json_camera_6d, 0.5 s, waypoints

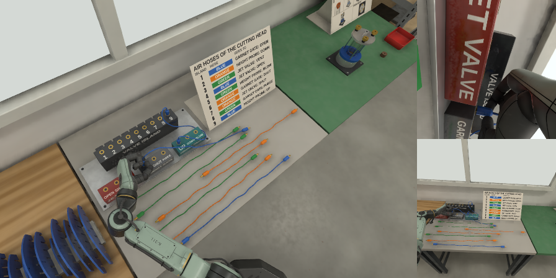R -232 77 938, 56 -43 71, -70 -71 12, 0, tips 20 44 129, 25 68 130, 8 54 76, -13 52 68. Base. Camera 948, 7 -47 -88
{"arm": {"position": [-0.232, 0.077, 0.938], "rotation": [-0.450, 0.564, 0.692, -0.699, -0.705, 0.120], "gripper": 0.000, "thumb": [0.020, 0.044, 0.129], "index": [0.025, 0.068, 0.130], "middle": [0.008, 0.054, 0.076], "ring": [-0.013, 0.052, 0.068]}, "base": [0.000, 0.000, 0.000]}

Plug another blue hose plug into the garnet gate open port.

{"arm": {"position": [-0.231, 0.082, 0.939], "rotation": [-0.481, 0.479, 0.734, -0.513, -0.833, 0.207], "gripper": 0.000, "thumb": [0.024, 0.051, 0.126], "index": [0.025, 0.062, 0.128], "middle": [0.008, 0.053, 0.076], "ring": [-0.013, 0.052, 0.068]}, "base": [0.000, 0.000, 0.000]}
